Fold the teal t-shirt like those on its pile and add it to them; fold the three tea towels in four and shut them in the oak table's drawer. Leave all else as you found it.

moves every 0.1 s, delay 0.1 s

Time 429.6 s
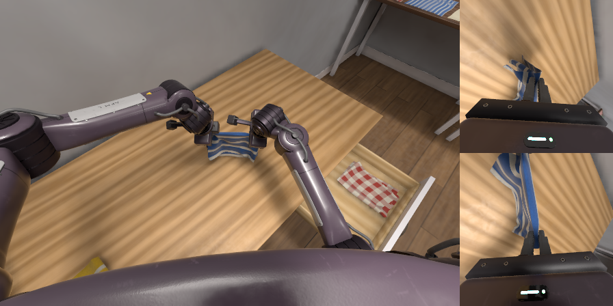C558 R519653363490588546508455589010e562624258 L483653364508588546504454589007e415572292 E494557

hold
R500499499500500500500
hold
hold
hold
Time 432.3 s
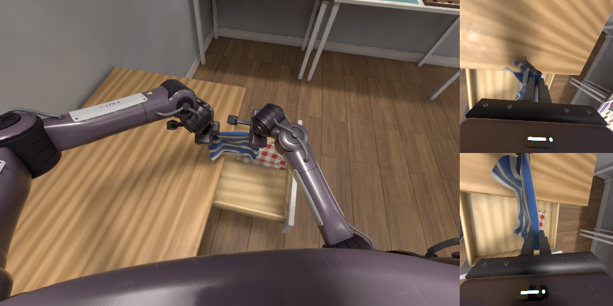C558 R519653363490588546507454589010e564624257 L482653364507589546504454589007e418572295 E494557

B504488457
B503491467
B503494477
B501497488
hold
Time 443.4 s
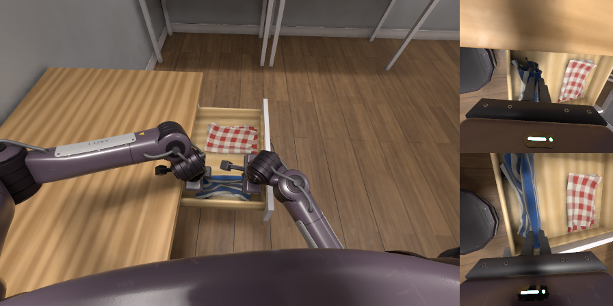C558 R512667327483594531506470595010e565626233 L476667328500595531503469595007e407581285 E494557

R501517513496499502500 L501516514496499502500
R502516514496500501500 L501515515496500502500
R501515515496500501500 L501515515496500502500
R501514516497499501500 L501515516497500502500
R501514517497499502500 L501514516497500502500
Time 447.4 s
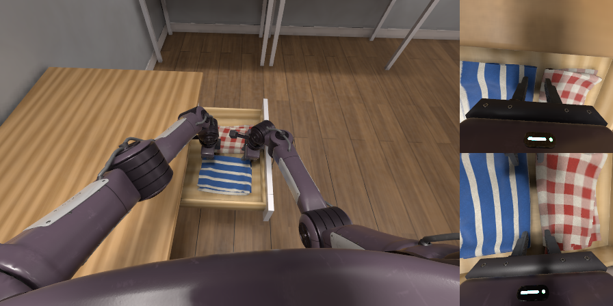C558 R514691368476595521506480598034e551618273 L478691370492598521504480598034e455588291 E494557

R500472501501500499500 L499472498501500499500
R499473497500500498500 L499472495500500498500
R499475494 L499474493
R499478491499500499500 L499477491499500498500
R500480490 L500479489
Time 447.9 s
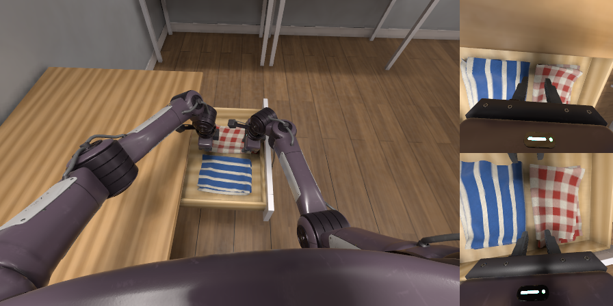C558 R514677367478595522506479598034e549620269 L477677369495597522504478598034e439589292 E494557

R499484491499500499500 L500484490499501499500
R499490493 L500490492
R500494496 L499494495
hold
hold
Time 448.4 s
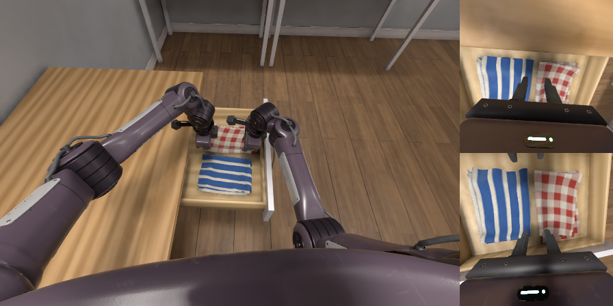C558 R514671364479596521506480598034e548621267 L477671366496598521504479598034e435589291 E494557

L501499498
hold
hold
hold
hold
R500495499e497495501 L500495499e504494501
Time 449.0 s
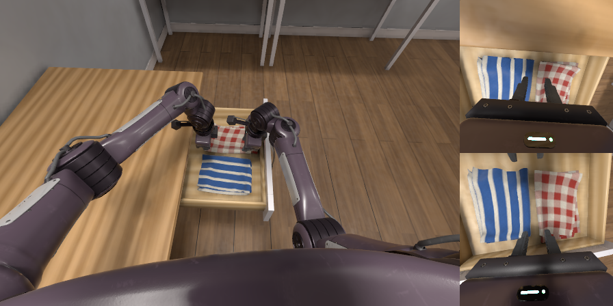C558 R514671364479596521506480598034e548621267 L477671365496598521504479598034e435589291 E494557

R500489499e497488501 L500489499e504488501
R499482498e500481503 L500482498e504481501
R500477498e500478504 L499476498e503477501
R500472499e498477504 L499471499e502476502
R500474499e498478504 L500474498e502477502
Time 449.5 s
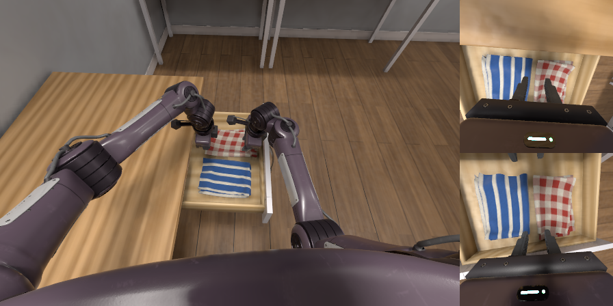C558 R514670364479596521506480598034e547622266 L477670365496598521504479598034e435590291 E494557

R500478499e500479504 L500478498e503478502
R500481499e501479504 L499481499e504479501
R500480499e500478504 L500480499e504479501
R500479499e500478503 L500479498e504479501
R500478498e500478503 L500478498e503478501
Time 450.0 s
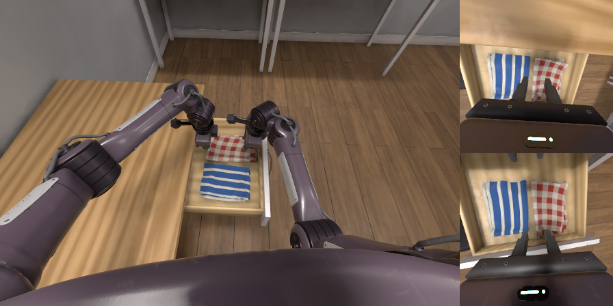C558 R514669364479596520506480598034e546621266 L477669365496598521504480598034e435589291 E494557

R500481498e501478504 L500481498e504479501
R500487499e503480504 L500487499e505482501
hold
hold
hold
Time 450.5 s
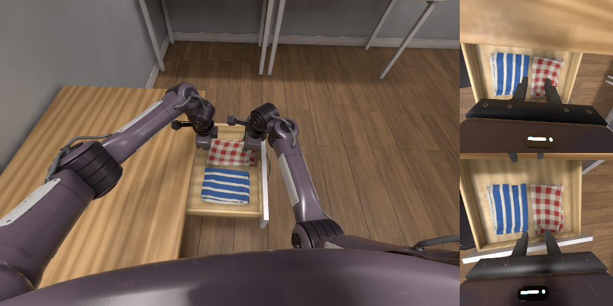C558 R514671364479596520506480598034e547621267 L477671365496598521504480598034e435589291 E494557

hold
hold
R499499495499502500500 L499498496499501500500
R498499490499504501500 L500498494498503500500
R496499483498507501500 L500499492498507501500
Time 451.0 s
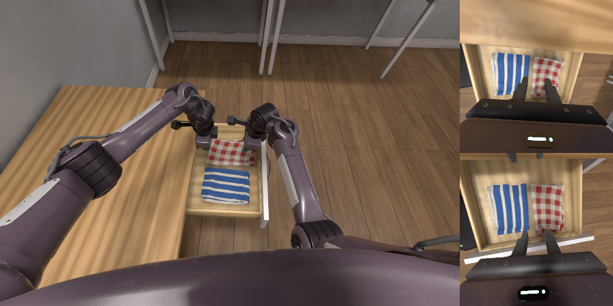C558 R514671363480596520508481598034e547621266 L477671365497598520506481598034e435589291 E494557

R494499477497510502503 L500499488497511501503
R492499471496512502500 L500499485496513501500
R492499468495514502504 L499499484495514502500
R492500467495515502500 L500499484495515502500
R492500467495515502500 L501499484495516501505
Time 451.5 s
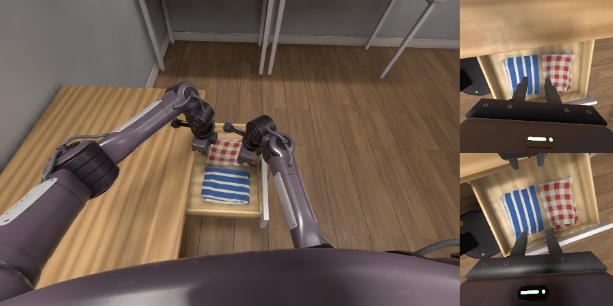C558 R510671349480596518530489595038e545624254 L478671358498599513528488595035e434589291 E494557

R492500467495514502500 L500500484494515501500
R492500467495514502503 L500500484494515502500
R492500467495515502500 L501499484495515502500
R492500467495515502500 L501499484495515502500
R492500467495515502500 L500499484495515502500
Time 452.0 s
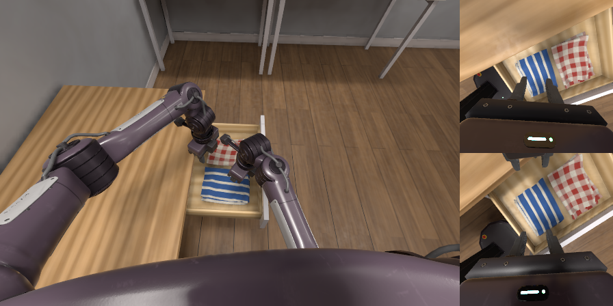C558 R505671329481597514558500581041e548626237 L478671349497600503558500582039e434588292 E494557

R493500468495514503500 L500499484495515501503
R493500471496513502500 L501500485495514501500e503492505
R494500474497511502503 L500500487496512501500e504488508
R496500482497508501500 L500499492497508501500e504491505
R497500489498505501500 L500499495498504501500e504495502
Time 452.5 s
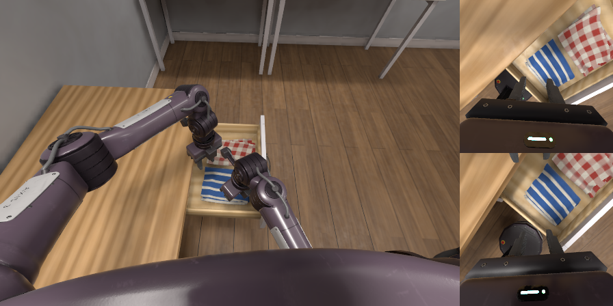C558 R502672315481597511575507565041e553625228 L478672343495600495575507565042e434584294 E494557

L500499497e503497502
L500499498500501500500
hold
hold
hold
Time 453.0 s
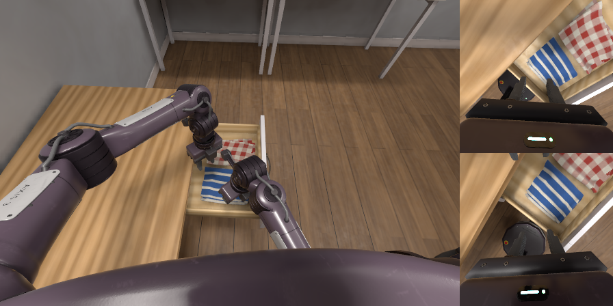C558 R502671314480597511576508564044e553625227 L478671342494600495577508564042e435584294 E494557

hold
B499501501
B494504506
R500499498 B487509513
B481513520
B475517526
B469521532
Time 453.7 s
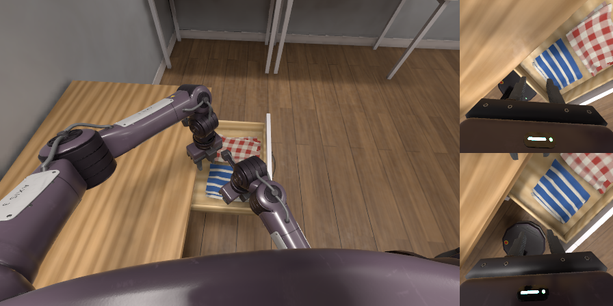C558 R501672313480597511576509564044e552625225 L478671341494600495577508564042e433584293 E494557

B463525537
B458527542
B454530547
B451532551
B447534554
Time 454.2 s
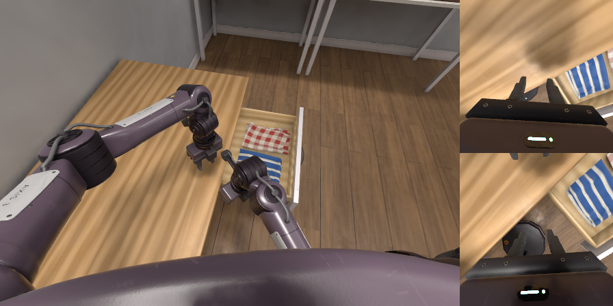C558 R502671313480597511576508564044e553625225 L478671342494600495577508564042e434584293 E494557

L499499498 B444535556
B442537558
B442537559
B441537559
B442537559
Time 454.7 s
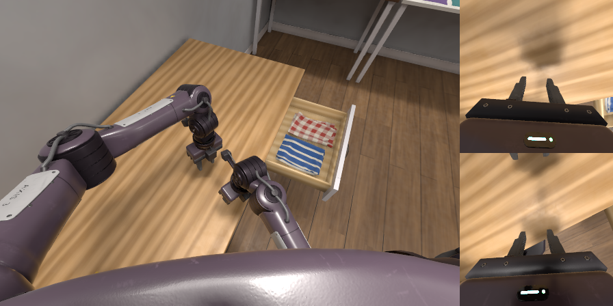C558 R502671313480597511576508564044e553625226 L478671342494600495577508564042e435584294 E494557

B443536558
B446534555
B448533553
B451532550
B456529545
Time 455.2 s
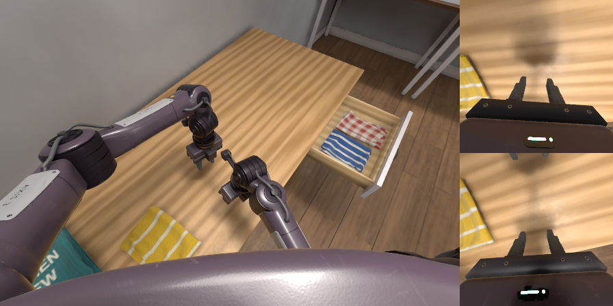C558 R502671314480597511576508564044e554625227 L479671343494600495577508564042e435584294 E494557

B461526540
B466523535
B471519530
B477515524
B483511517
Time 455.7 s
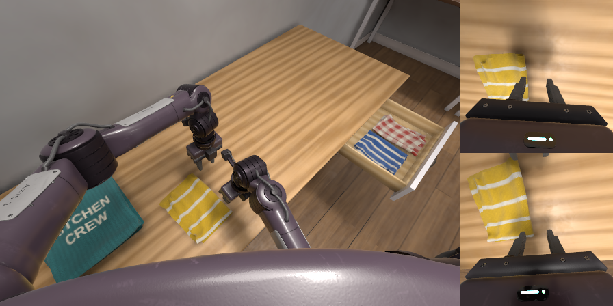C558 R502671314480597511576508564044e553625227 L479671343494600495577508564042e434584293 E494557

B490507510
hold
hold
hold
hold
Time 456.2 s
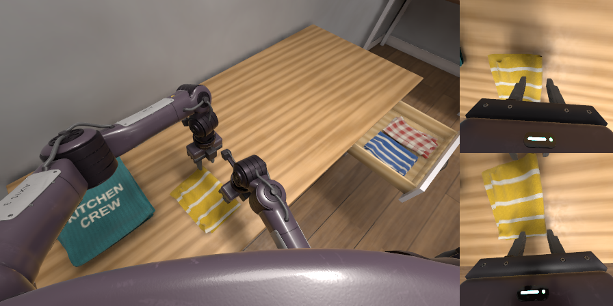C558 R502672314480597511576508564044e553625227 L479671343494600495577508564042e435584295 E494557

hold
hold
hold
hold
hold
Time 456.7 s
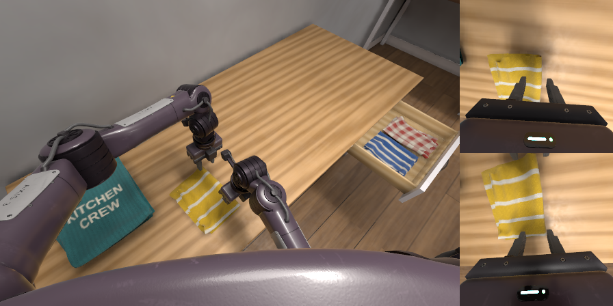C558 R502671314480597511576508564044e553625227 L478671343494600495577508564042e435584294 E494557

hold
R500502500 L499502499
R499507501500499500500 L497507498500499500500
R498514503500497500500 L495515498500497500500e503499501
R498519504500497500500 L494521499500497500500
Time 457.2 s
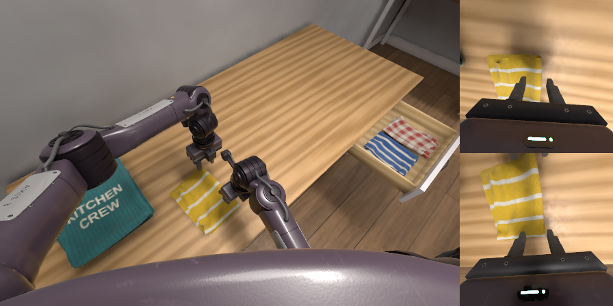C558 R502674315480597510575508565044e552625228 L478674342494600494576508565042e435584294 E494557

R498522503500497500500 L495523501501497500500
R499523502501497500500 L497523499501497500500
R500523501501498500500 L498523498500498500500
R500522500 L499522499500498500500
R500517499500499500500 L500517499
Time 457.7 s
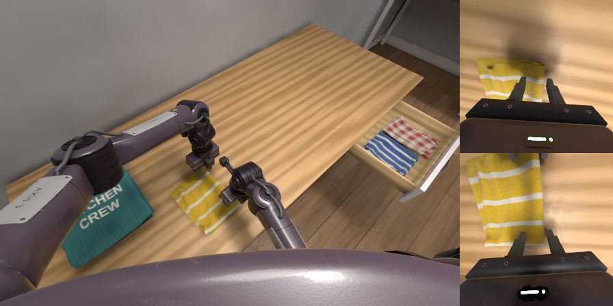C558 R501686316480597510572508569044e552626229 L475686343494600494573508568042e438587293 E494557

R500510499 L500510499
R500506499 L500505498
R500505498 L499504498
R500504499 L500503499
R500503499 L500502499
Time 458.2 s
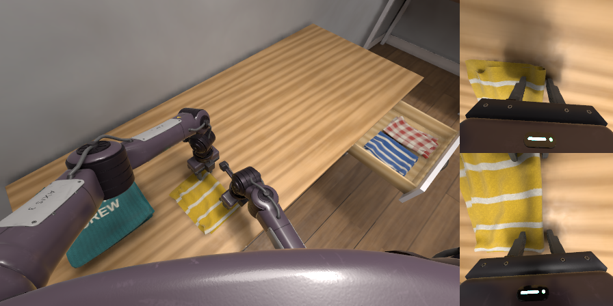C558 R501692316480597509571508569044e552626230 L475692343494600494572508569042e443589292 E494557

hold
hold
hold
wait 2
R499503499500500500494 L499502498500500500495
R499503498500500500489 L499502497500500500490
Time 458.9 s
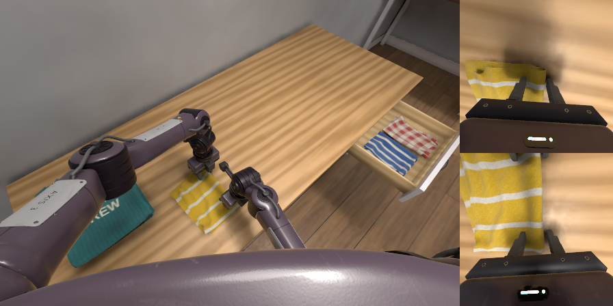C558 R501692317480598510572508569043e552626231 L475693343494600495572508569042e443589293 E494557

R498503498 L498502497
R497503497499499501483 L497502496499500500484
R497503496 L497502496499500501500
R496502495498500501487 L498502496500500500493
R498502496 L497502496500500500500
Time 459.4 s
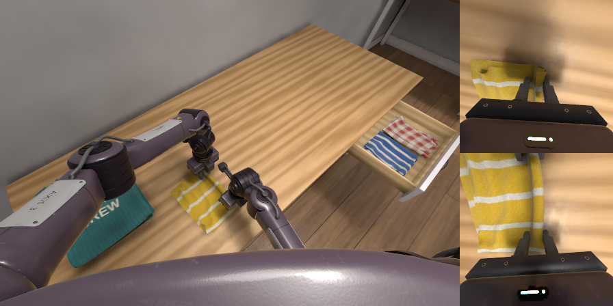C558 R500692316480597510571508570022e552626231 L475692343493600494572509569021e442589292 E494557

R498503496499500501493 L496502496499500501494
R498502496 L496502496
R498503496499500501495 L496503496499500501494
R498503495498500501500 L496503495498500501500
R498503495498500501494 L496503495498500501493
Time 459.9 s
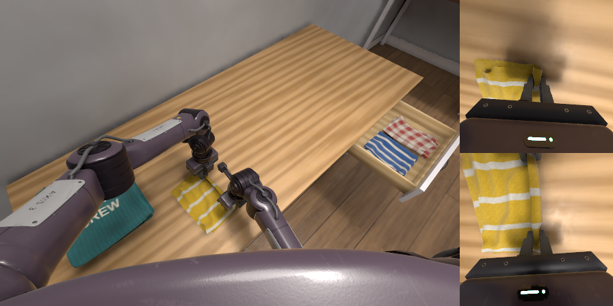C558 R498692315477597508571511570013e550626230 L474692342492599493572511569013e442589292 E494557

R498503496498499501500 L495503495499500502500
R498503495498499501495 L495504496499500502495
R499503495498500501495 L495505495498500502500
R499503495497500501500 L494505495498499502500
hold
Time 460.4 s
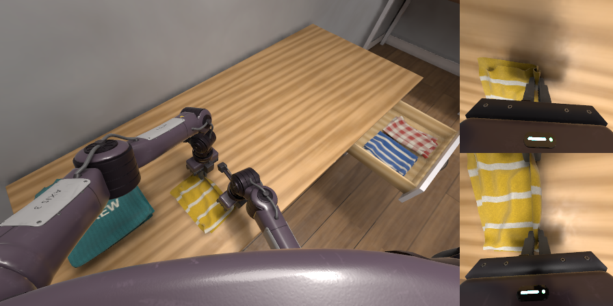C558 R497692314474597506570515570008e547625229 L473692341489599490572515568007e445589293 E494557

hold
hold
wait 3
Re507502505
Re513503510
Re513502511
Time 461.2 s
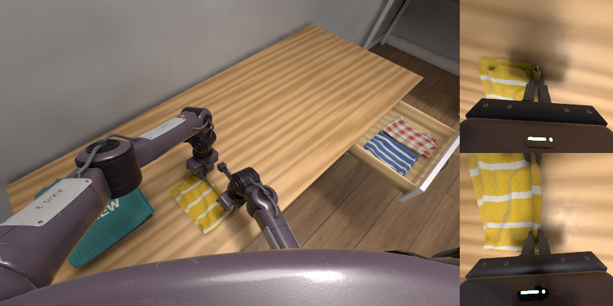C558 R497692314474597505570515570008e549626231 L473692341489599490572515568006e446589293 E494557

R501503497499500500500e512502512
Re513502514
Re514502516
Re515501517
Re516500519
